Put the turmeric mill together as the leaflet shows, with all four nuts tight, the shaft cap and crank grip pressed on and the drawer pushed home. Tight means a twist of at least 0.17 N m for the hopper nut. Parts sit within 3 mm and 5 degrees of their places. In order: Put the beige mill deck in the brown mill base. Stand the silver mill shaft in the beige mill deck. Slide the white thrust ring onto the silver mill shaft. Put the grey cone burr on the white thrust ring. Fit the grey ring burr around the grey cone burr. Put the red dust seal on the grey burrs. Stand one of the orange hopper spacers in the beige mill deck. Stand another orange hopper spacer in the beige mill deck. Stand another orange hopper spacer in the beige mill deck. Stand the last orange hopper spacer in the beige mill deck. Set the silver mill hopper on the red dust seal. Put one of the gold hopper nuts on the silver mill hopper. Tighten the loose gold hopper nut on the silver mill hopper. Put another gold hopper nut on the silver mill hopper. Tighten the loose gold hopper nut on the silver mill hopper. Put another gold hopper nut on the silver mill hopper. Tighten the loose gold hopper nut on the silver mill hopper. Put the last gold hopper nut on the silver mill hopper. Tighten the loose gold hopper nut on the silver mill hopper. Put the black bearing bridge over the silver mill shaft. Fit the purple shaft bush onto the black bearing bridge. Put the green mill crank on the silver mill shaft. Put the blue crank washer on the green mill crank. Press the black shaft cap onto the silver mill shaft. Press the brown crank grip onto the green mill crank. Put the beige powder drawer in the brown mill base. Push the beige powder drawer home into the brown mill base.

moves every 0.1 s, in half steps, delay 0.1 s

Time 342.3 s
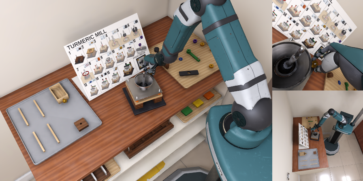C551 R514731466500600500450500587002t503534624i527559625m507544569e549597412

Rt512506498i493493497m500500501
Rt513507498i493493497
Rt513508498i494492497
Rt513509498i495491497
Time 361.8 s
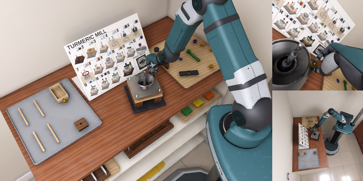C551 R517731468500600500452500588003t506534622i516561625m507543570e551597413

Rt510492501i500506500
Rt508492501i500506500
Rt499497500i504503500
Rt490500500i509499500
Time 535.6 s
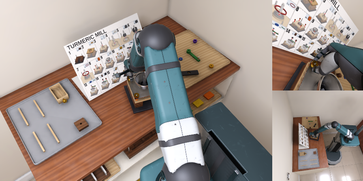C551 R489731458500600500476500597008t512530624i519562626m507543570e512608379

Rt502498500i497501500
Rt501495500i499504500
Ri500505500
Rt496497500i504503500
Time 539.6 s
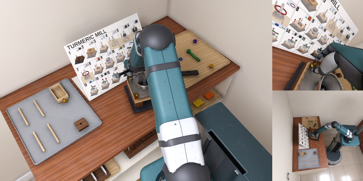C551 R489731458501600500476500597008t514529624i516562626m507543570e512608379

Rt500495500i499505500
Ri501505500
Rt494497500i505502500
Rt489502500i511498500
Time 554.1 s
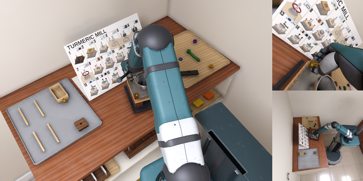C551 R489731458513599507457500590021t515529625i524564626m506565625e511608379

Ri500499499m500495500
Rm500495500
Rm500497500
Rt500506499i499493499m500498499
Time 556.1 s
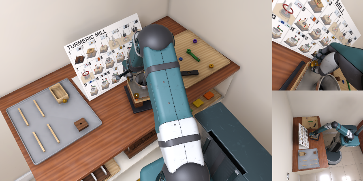C551 R489731458504600501471500596015t512530624i525560626m505560625e512608379

R504500500497520513500
R504498500497518513500t508525491m500489495
R502498499497518513500t508524491
R502500499498516510500t508526490i496482493
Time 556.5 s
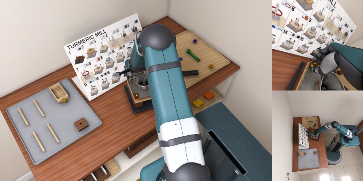C551 R489731458495600499485500599014t512531624i525561626m506559625e512608379

R502500499499510507500t509526490
hold
R500498500t510525490
hold
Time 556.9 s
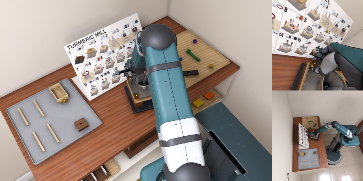C551 R490731458490600499491501600013t512531623i526561626m505558624e513608379

hold
Rt511525490i494481492
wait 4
R500498500502504504500
R500498500501508506500t512526490
R500498500501510506500
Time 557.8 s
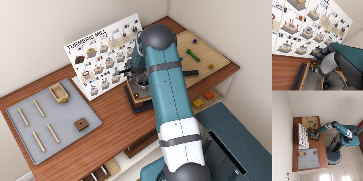C551 R489731458488599499493500600013t512531624i525561626m505558624e513608379

R500500500499510507500
R497498499499510507500
R497498499501508506500t514526490
R497500499500506504500
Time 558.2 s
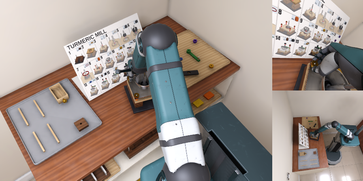C551 R489731458483599500499500600013t511531624i525561626m505559624e513608379

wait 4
Rt515527489
hold
hold
hold
Rt516527489i495480491
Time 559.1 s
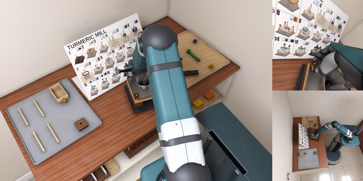C551 R489731458483598500500500600013t512531624i525561626m505559624e513608379

R497498499501502502500
R497498499502504504500
R498500501500506504500t516527489i498480492m501491496
R500500500500506504500
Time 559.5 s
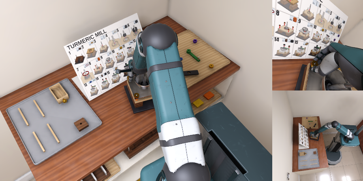C551 R490731458481598501502499600015t513531624i521562626m505558624e513608379

R497498499500506504500
R497498499
hold
hold
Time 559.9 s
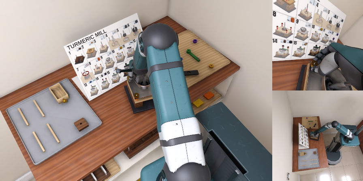C551 R490731458479598501505500600015t514531624i522562626m507558624e513607379

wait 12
R497500499500500500500
hold
hold
hold
Rt511521493i499484494m499494497
Rt504507498i500494498m500498499
Rt500499500i499501500m500501500
Rt500497500i499503500m501503500
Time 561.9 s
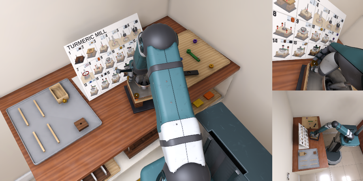C551 R490731458480598501505500600017t513530624i523563626m506559624e513607379

Rt501495500i499505500m500505500
Rt502490500i500511499m500512500
Ri501509499m500513500
Rt501496500i501505499
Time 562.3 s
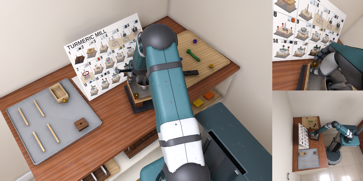C551 R489731458480598501505500600035t515521624i523572626m506570624e513607379

Ri501500500m500503501
Rt500502500i501498500m500499501
hold
R500498500m500498500
R498496501
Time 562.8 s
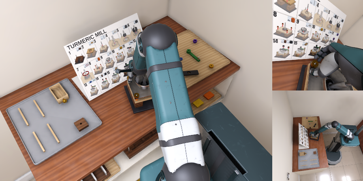C551 R489731458480598501505500600035t515522624i524572625m506572625e513607379

hold
hold
hold
R500494500
R499488498501496497500
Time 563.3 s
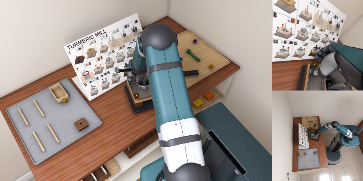C551 R489730458479598501505500600035t515522624i524572625m506572625e513607379

R496478497502492495500
R495470498501490493500
R496458500500486491500
R496450500500482487500
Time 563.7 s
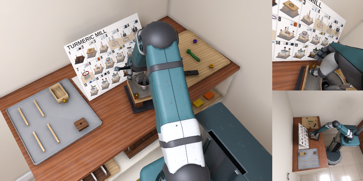C551 R489724458485599501497499600035t515522624i524572625m506572625e513603376

R496444500500482487500
R495446498500482487500
R496450497501484488500
R497458499502486490500
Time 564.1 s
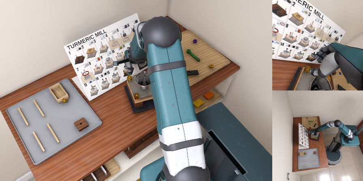C551 R488712458494600500484499599035t515522624i524572625m506572625e514596371

R497466499501488493500
R497474499499490494500
R498482501500494496500
R498488501501496497500
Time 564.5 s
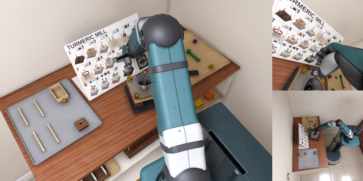C551 R488707458499600500477500597035t515522624i524572625m506572625e514593369

hold
R500498500
hold
hold
B496500500
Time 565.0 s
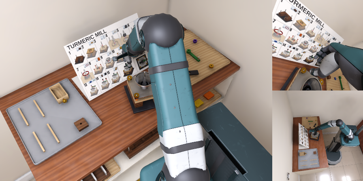C551 R488706458500600501476499597035t515522624i524572625m506572625e514593368

B483500500
B468500500
B460500501
B462500501
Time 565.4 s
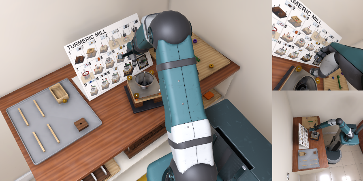C551 R498706464500600501476499597035t515522624i524572625m506572625e524593374

B473500501
B488500499
B499500490
B501500476
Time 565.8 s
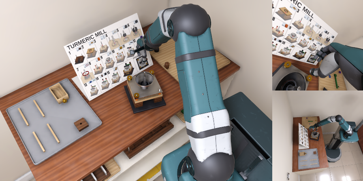C551 R505706467500600501477499597035t515522624i524572625m506572625e530593377

R503500501 B500500460
B500500448
R504500503 B500500438
B500500431
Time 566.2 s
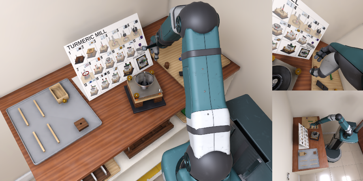C551 R526706473500600501491499600035t515522624i524572625m506572625e538593381

B500500426
B501500425
R502500499 B500500428
B500500434
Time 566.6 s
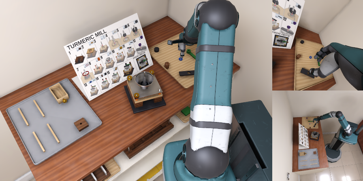C551 R560706477500600501513499599035t515522624i524572625m506572625e551593384

B500500443
B500500454
B500500468
R498498501 B500500482
